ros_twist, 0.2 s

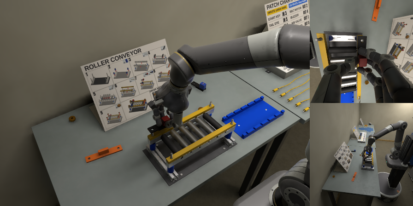R 506 165 972, 21 8 -97, 98 1 21, 16, tips 0 -17 175, 30 0 174, 0 22 179, -30 -1 174. Base. Camera -20 523 1635, 64 -38 -67, -52 -85 -1

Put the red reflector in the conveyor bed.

twist: {linear: {x: 0.004, y: -0.001, z: -0.006}, angular: {x: -0.01, y: 0.09, z: 0.00}}
gripper: {position: 0.001}
thumb: {thumb_x: 0.000, thumb_y: 0.000, thumb_z: 0.000}
index: {index_x: 0.000, index_y: 0.000, index_z: 0.000}
middle: {middle_x: 0.000, middle_y: 0.000, middle_z: 0.000}
ring: {ring_x: 0.000, ring_y: 0.000, ring_z: 0.000}
cmd_vel: {linear: {x: 0.000, y: 0.000}, angular: {z: 0.00}}
